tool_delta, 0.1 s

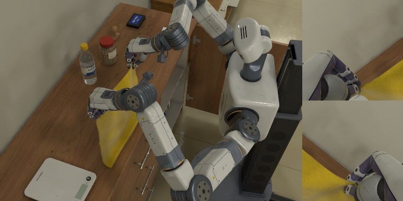R -75 895 967, -30 95 8, -92 -31 25, 0, tips 17 40 125, 23 52 126, 8 49 127, -13 47 122, -28 49 109. L -167 874 729, -27 95 13, 86 30 -40, 0, tips 15 -41 125, 21 -50 125, 5 -45 124, -12 -47 122, -27 -49 109. Base. Camera 1987, 0 75 66, 100 0 0

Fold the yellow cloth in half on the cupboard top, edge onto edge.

R496524542503500500500t502534482i496478490m498489494r500501500l500501500 L498475540498500500500t501488496i499508497m500502499r500500500l500500500 B500500500
